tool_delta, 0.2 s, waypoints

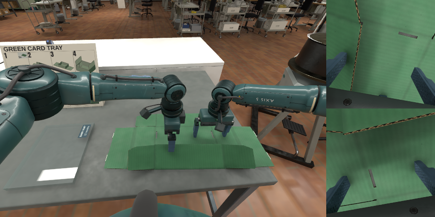R 191 470 381, 0 100 1, -100 0 -3, 110. L 27 434 346, 0 100 1, -3 -1 100, 110. Base. Head -6 41. Camera 485, 0 66 75, 100 0 0

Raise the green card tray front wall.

R501499505500501499500 L500502505497500499500 B500500500
